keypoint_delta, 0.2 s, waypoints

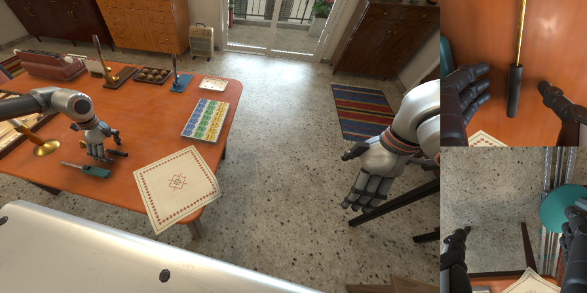R 345 413 216, 0 100 0, -26 0 -97, 126, tips 0 -75 145, 23 74 147, 0 74 147, -23 74 147. L -441 565 426, 0 100 0, 26 0 97, 65, tips 0 42 145, 23 -40 147, 0 -40 147, -23 -41 146. Base. Head 14 52. Camera 587, 0 79 62, 100 0 0

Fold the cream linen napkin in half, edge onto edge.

R500500500501499501499500502 L500475501500501503500499493t500501500i500500500m500500500r500500500 B500500500
